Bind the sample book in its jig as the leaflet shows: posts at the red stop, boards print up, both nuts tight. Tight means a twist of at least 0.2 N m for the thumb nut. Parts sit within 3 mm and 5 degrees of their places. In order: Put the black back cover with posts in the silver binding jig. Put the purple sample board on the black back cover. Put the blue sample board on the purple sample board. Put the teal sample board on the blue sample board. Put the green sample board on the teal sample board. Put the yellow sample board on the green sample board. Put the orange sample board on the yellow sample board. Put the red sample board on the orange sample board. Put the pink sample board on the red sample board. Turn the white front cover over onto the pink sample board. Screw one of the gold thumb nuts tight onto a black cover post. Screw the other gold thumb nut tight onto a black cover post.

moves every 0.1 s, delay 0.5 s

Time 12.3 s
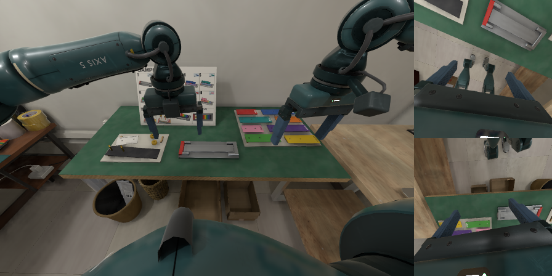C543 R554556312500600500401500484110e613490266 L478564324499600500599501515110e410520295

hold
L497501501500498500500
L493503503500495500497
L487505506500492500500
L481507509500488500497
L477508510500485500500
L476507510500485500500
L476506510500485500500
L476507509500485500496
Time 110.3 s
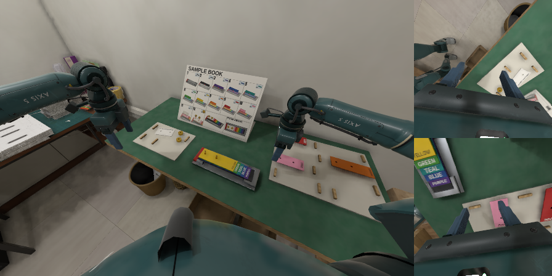C543 R568602337500600501543500590066e624550283 L428587337500600500498500600080e388535274

R552501498
R552499498
R551499498
R551498498
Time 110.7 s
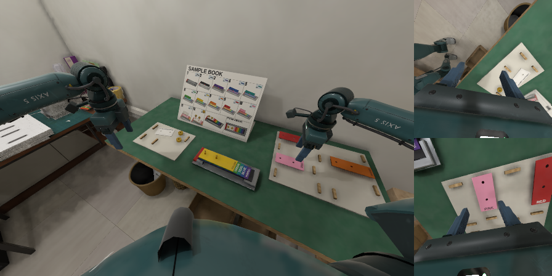C543 R592601336499600501543500590066e631545271 L428587337500600500498500600080e388535274

R549497498
R547499497500499500500
R541504497
R532510498
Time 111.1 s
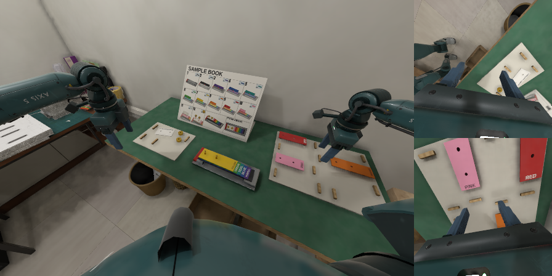C543 R612601335499600501543500590066e634541262 L428587337500600500498500600080e388535274

R519515500
R508517501
R502516500
R500512500
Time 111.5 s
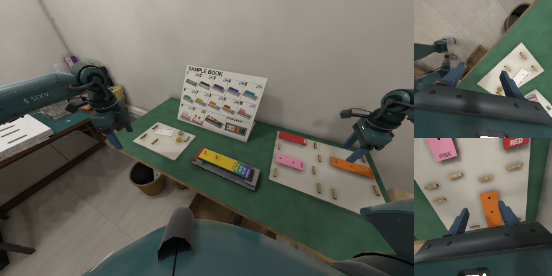C543 R637600334499600500542500591066e635539259 L428587337500600500498500600080e388535274

R500508500
R500506499
R500503499
hold
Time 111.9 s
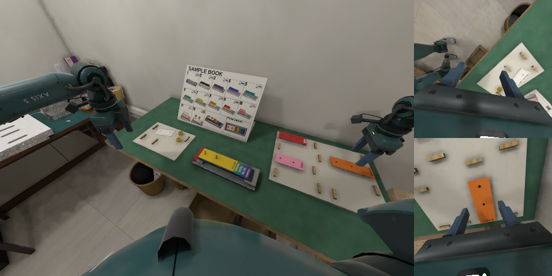C543 R647606334499600500542500591066e634540261 L428587337500600500498500600080e388535274

hold
R500504501
R499508501
R498512500
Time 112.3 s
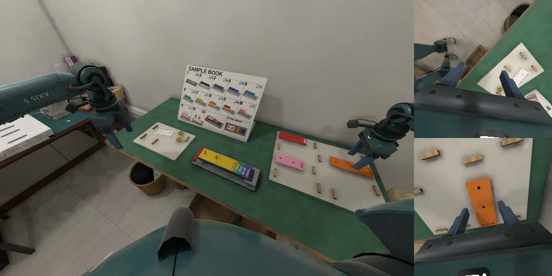C543 R647610334499600500542500591066e634541261 L428587337500600500498500600080e388535274

R499515499500501500500
R499514499
R499511500
R500508500
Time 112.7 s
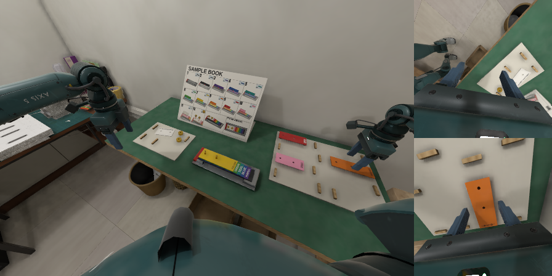C543 R647612334499600500542500591066e634541261 L428587337500600500498500600080e388535274

R500506500
R500503500
hold
hold
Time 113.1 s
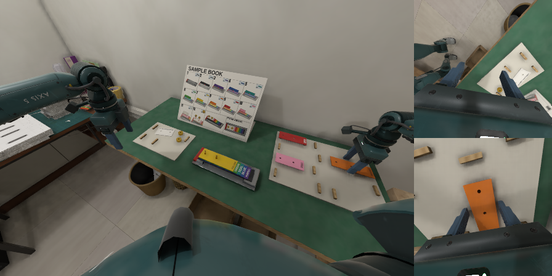C543 R646617334499600500543500590066e634542262 L428587337500600500498500600080e388535274

R500500500500500500460
R500500501500500500460
R500500500500500500460
R500500500500500500490
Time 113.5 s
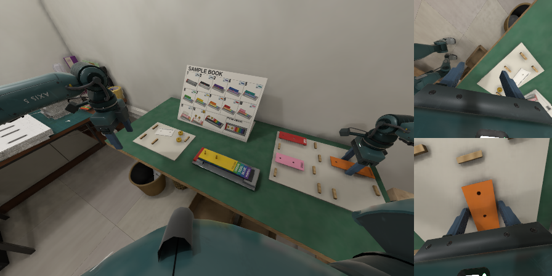C543 R646620334499600500543500590066e634543263 L428587337500600500498500600080e388535274

R500500500500500500490
R500500500500500500490
hold
hold
hold
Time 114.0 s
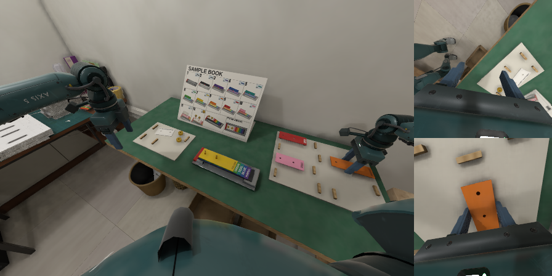C543 R646620334499600500543500590054e634543263 L428587337500600500498500600080e388535274

hold
R501495500
R501490500
R500481500
R497475501
R483477501
R468484500
R458490500
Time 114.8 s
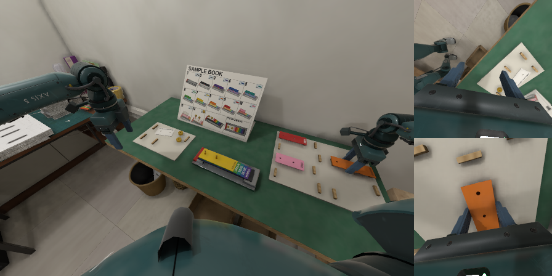C543 R646618334499600500543500590054e634543263 L428587337500600500498500600080e388535274

R452495501
R451498502
R452499503
R453498503500501500500
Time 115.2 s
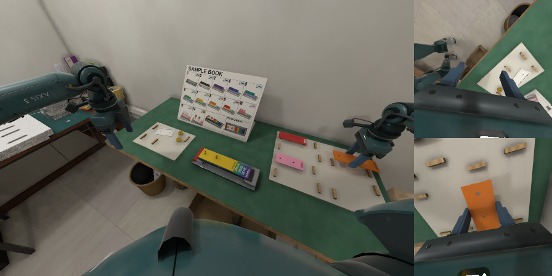C543 R641609334500600500543500590054e634541261 L428587337500600500498500600080e388535274

R453498503e496506515
R453498503
R454498503
R454497503e492508521
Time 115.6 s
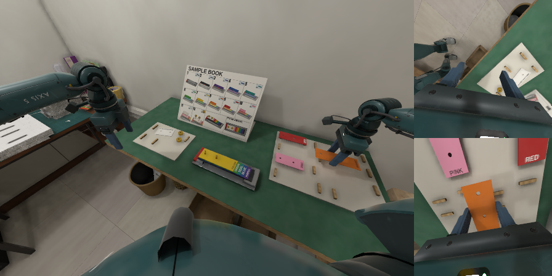C543 R621607335500600500543500590054e634541261 L428587337500600500498500600080e388535274

R455496503
R455497503
R455498503
R454497503
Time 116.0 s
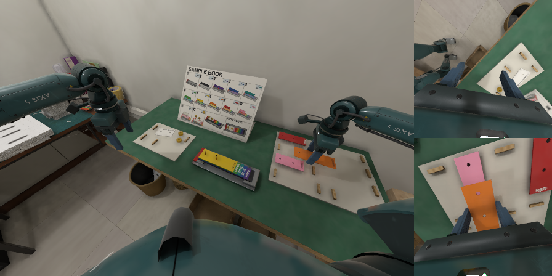C543 R600607336500600500544499590054e632544267 L428587338500600500498500600080e388535274

R453496504e481508530
R454496504500501501500
R453495504
R453496503
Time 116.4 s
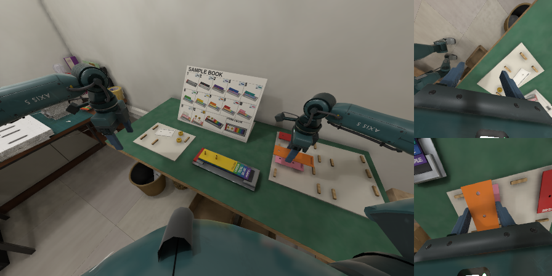C543 R580605337500600500544500590054e628548277 L428587337500600500498500600080e388535274

R452498503500500500500
R453499503
R453499503
R453498502
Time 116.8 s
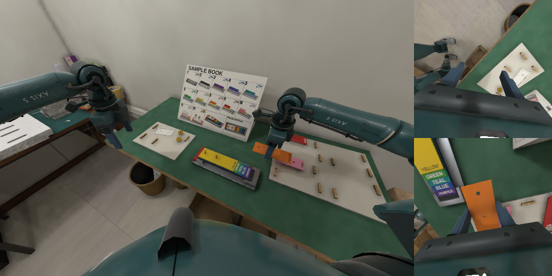C543 R559602340500600500545500589054e616550291 L425585341500600499499501600080e385534278

R452497500
R455497500
R460497500
R468500501
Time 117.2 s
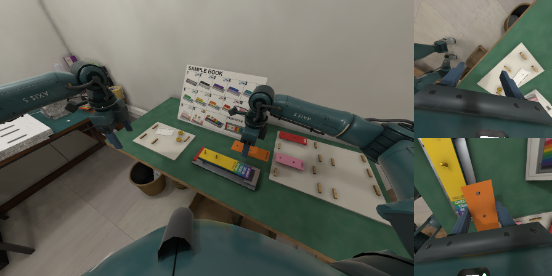C543 R536600341500600500545500589054e603554303 L425585341500600500499500600080e385534278

R478504502500501500500
R487507501
R494510500
R498512500
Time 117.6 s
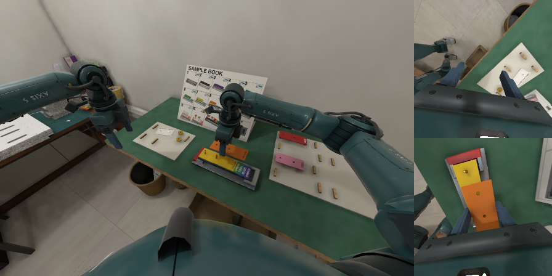C543 R516599341500600500545500589054e586555313 L425585341500600500499500600080e385534278

R499511500
R499508500
R499506500
R500504500
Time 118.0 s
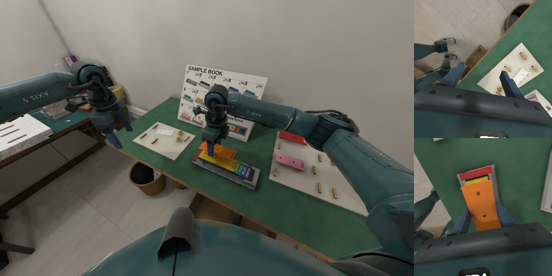C543 R507601342500600500546500589054e577556316 L425585341500600500499500600080e385534278

R501503499
hold
hold
hold
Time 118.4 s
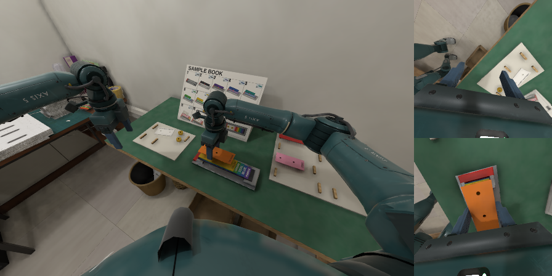C543 R506606342500600500546500589054e576558316 L425585341500600500499500600080e385534278

R500501501
R500502501
R500504500
R500505500
R500505500
R500504500
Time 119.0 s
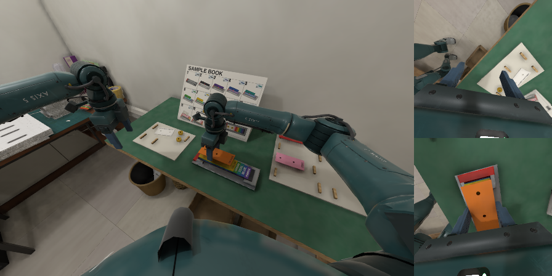C543 R506607342500600500546500589054e576559316 L425585341500600500499500600080e385534278

hold
R500501500
hold
hold
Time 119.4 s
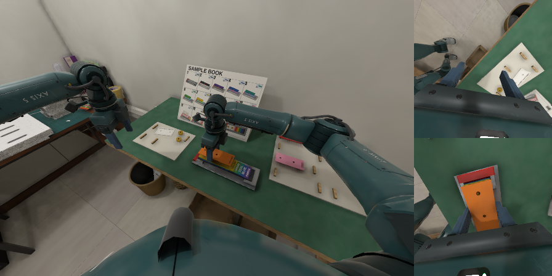C543 R506608342500600500546500589054e576560316 L425585341500600500499500600080e385534278

hold
hold
hold
R500500499
R500501499
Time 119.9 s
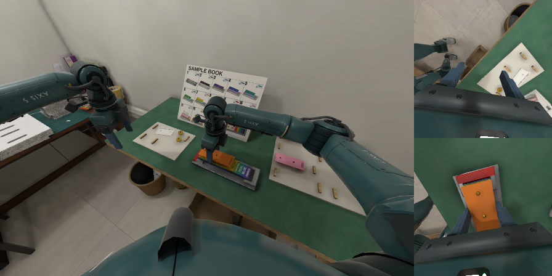C543 R506609342500600500546500589054e576560315 L425585341500600500499500600080e385534278

R500502500
R500502500
R500502499
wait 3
R500500500500500500514
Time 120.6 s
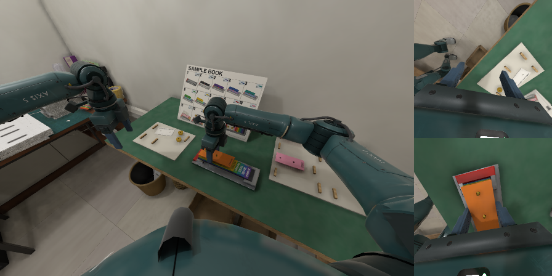C543 R506610342500600500546500589054e576560315 L425585341500600500499500600080e385534278

R500500500500500500512
hold
hold
hold
hold
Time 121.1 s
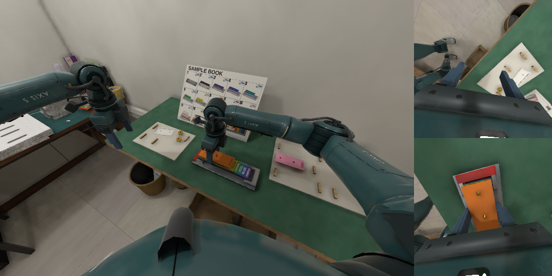C543 R506610341500600500546500589054e576561315 L425585341500600500499500600080e385534278

R500495500
R500489500
R501481500
R505477501
R519481506
R534489512500499500500
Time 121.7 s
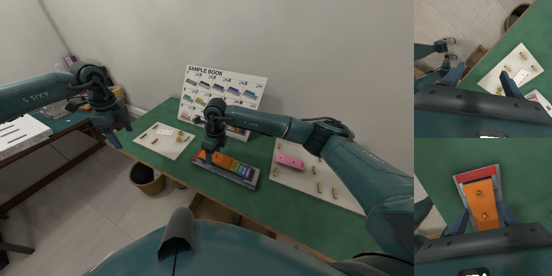C543 R506610341500600500546500589066e576561315 L425585341500600500499500600080e385534278

R544495516
R547499517
R546500518
R545500518500499500500
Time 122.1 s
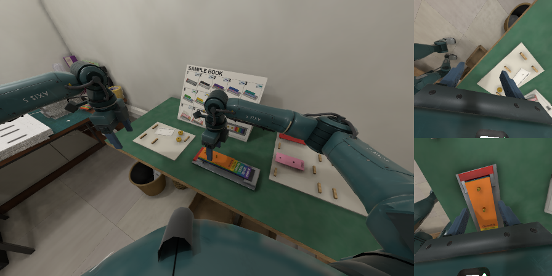C543 R507603341500600500546500589066e577557316 L425585341500600500499500600080e385534278

R546501518
R546501517
R547500518
R547499517
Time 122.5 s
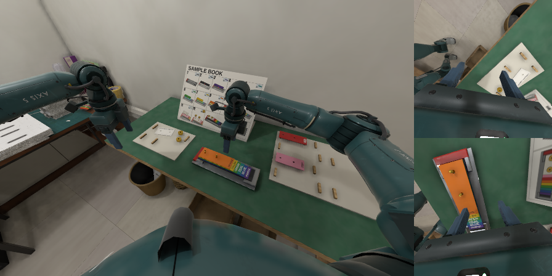C543 R525600348500600500545500589066e590554311 L425585341500600500499500600080e384534278

R548499516500499500500
R548499515
R547500516
R545501517
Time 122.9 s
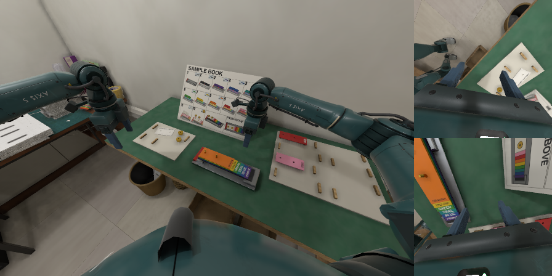C543 R545600356499600500544500590066e601553305 L425585341500600500499500600080e385534278

R545501518501499499500
R544500517
R545499516
R545499514500500500500
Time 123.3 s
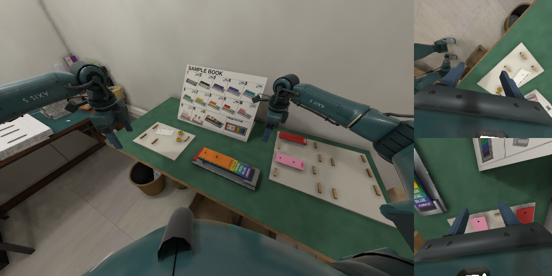C543 R567600363499600500544501590066e607551300 L425585341500600500499500600080e385534278

R538502512
R529507511
R516512508500499499500
R506515504
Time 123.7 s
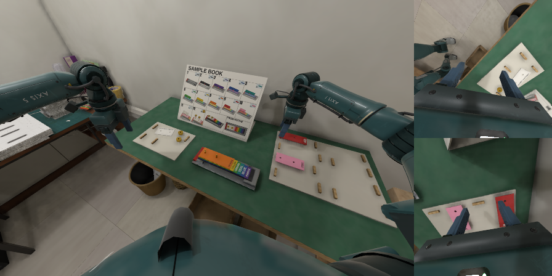C543 R586600371500600500543500590066e609549299 L425585341500600500499500600080e385534278

R502515502
R501512501
R501508500
R500505500
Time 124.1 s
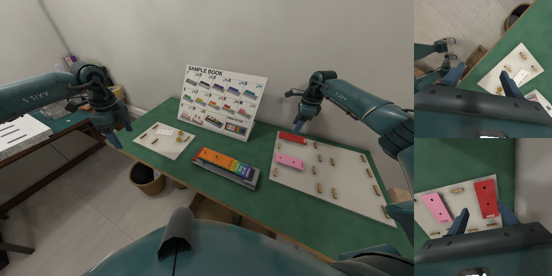C543 R602601376499600500543500590066e607548301 L425585341500600500499500600080e384534278

R500503500
R499502500
hold
hold
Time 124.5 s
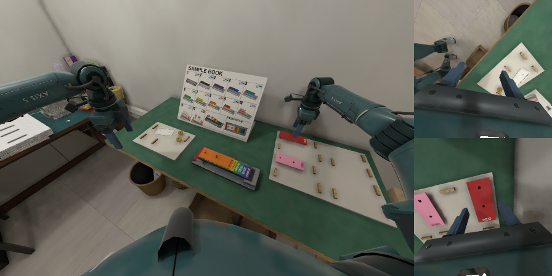C543 R605607377500600500542500591066e605550302 L425585341500600500499500600080e385534278

hold
R500503500
R499507500500501500500
R499512500
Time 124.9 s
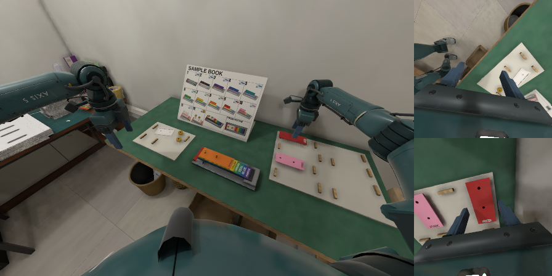C543 R605609377500600500542500591066e605551302 L425585341500600500499500600080e385534278

R499514500500501500500
R500513500
R500511500
R501508500
R501505500
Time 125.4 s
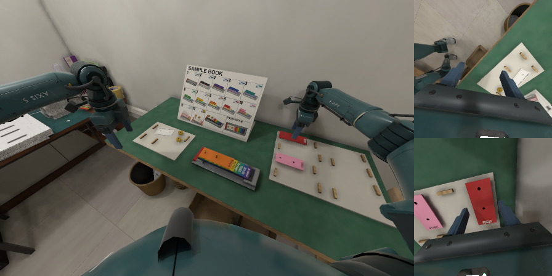C543 R605610377500600500542500591066e605551302 L425585341500600500499500600080e385534278

R500502500
hold
hold
R500500500500500500460
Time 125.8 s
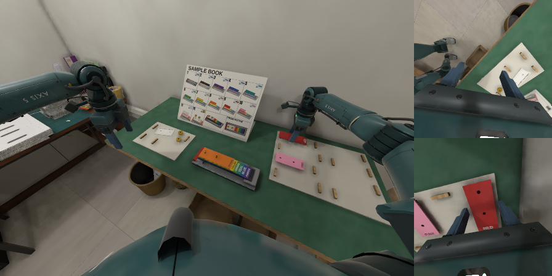C543 R605615377500600500543500590066e604554302 L425585341500600500499500600080e385534278

R500500500500500500460
R500500500500500500460
R500500500500500500490
R500500500500500500490
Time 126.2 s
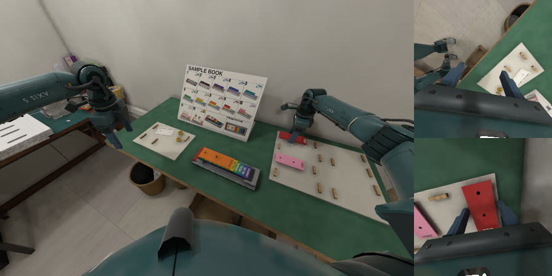C543 R605617377500600500543500590066e604554302 L425585341500600500499500600080e385534278

R500500500500500500490
hold
hold
hold
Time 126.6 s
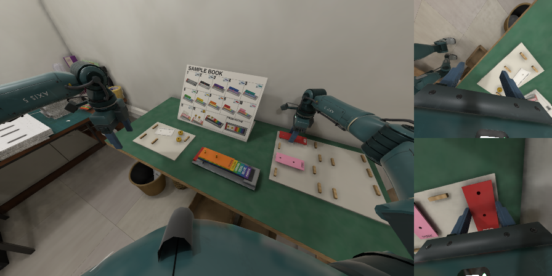C543 R605617377500600500543500590054e604554302 L425585341500600500499500600080e385534278

hold
R500496500
R500490500
R500482500
R497476499
R484478494
R470484489
R462490485500501500500
R458493483
R457495484
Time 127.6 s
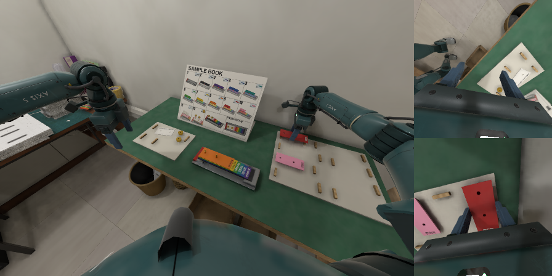C543 R605613377500600500543500590054e605553302 L425585341500600500499500600080e385534278

R456496485e499498501
R456497485
R455497484
R454496484
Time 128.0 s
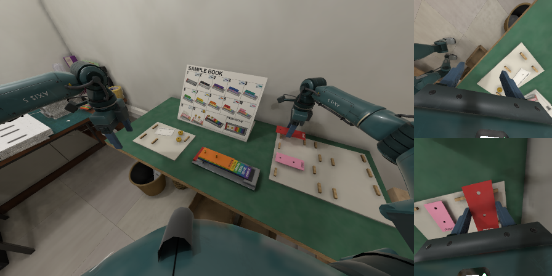C543 R593605373500600501544499590054e609551299 L425585341500600500499500600080e385534278

R455496485
R457496485
R458497484
R458497484500501501500
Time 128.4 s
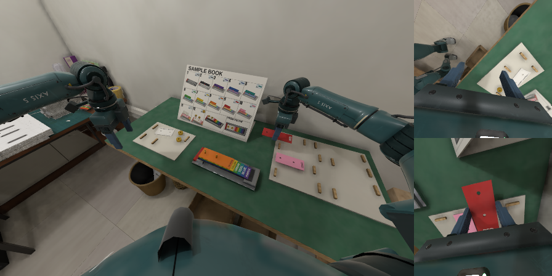C543 R577605364500600501543499590054e611552298 L428586337500600500498500600080e388535274

R458497485
R457496485
R457495485
R456494485
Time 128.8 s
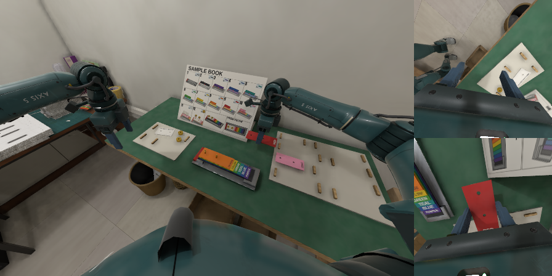C543 R557603357500600501543499590054e607553301 L428586337500600500498500600080e388535274

R456494485
R458496485
R462498487
R470501490500501500500
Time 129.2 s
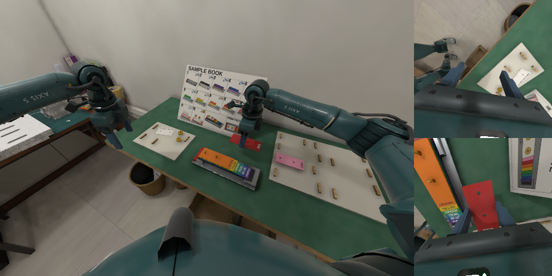C543 R538602350499600501544500590054e599555307 L428586337500600500498500600080e388535274

R479504492
R488508495
R495511498
R498512499
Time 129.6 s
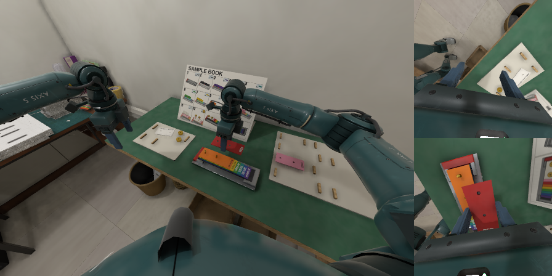C543 R519599343500600501544500590054e587556313 L428586337500600500498500600080e388535274

R499510500
R500508500
R500506500
R500504500
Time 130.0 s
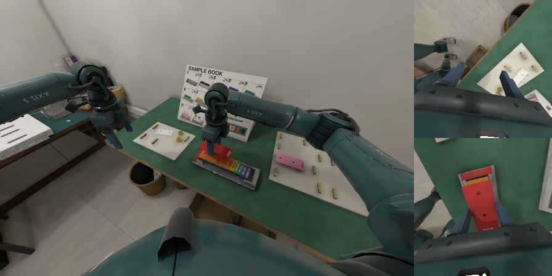C543 R509601339500600501545500589054e579557315 L428586337500600500498500600080e388535274

R501503500
hold
hold
hold
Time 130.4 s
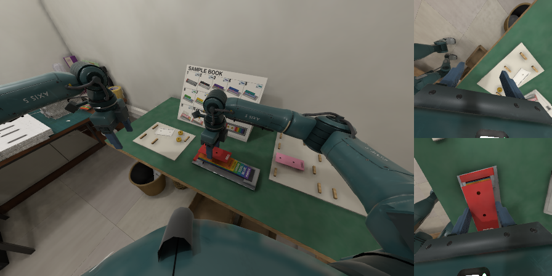C543 R508605339500600501545500589054e579559314 L428586337500600500498500600080e388535274

R500501500
R500502500
R500503500
R500504500
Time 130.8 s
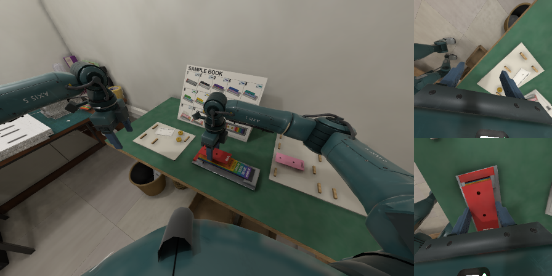C543 R509607339499600501545500589054e579560314 L428586337500600500498500600080e388535274

R500504500
R500503500
R500502500
hold
hold
